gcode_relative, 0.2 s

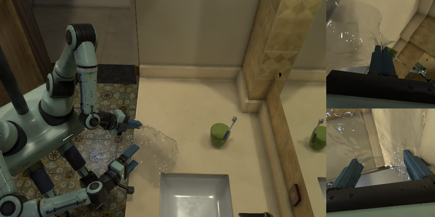R 350 228 842, -20 97 -16, 3 -16 -99, 93. L 279 310 915, 28 77 -58, -2 61 80, 3. Camera 918 -159 1961, -46 45 -77, 69 73 1

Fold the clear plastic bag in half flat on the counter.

T1 G91 G1 X0.4 Y-0.4 Z0.5 A0.0 B0.0 C0.0 S93.6
T2 G91 G1 X-0.7 Y13.2 Z1.0 A-9.8 B-0.2 C0.0 S5.0
